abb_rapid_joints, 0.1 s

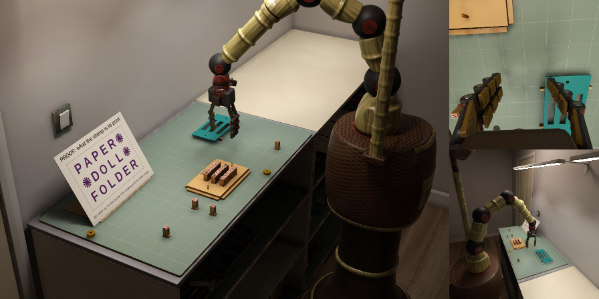R joints -21 18 36 85 -5 43 -65, 573 190 1008, -1 -7 -100, 100 -1 -1, 81. Torso joints 328. Base. Camera -508 2116 2228, 42 -75 -51, -87 -49 0
MoveAbsJ [-20.8,17.9,36.0,84.6,-4.9,43.3,-64.7], vmax, fine, tool0;
g_MoveTo 80.6;
Set_torso [327.9];
Set_base [0.0,0.0,0.0];

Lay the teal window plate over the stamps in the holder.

MoveAbsJ [-13.6,21.2,34.5,80.9,-3.3,44.0,-73.2], vmax, fine, tool0;
g_MoveTo 116.1;
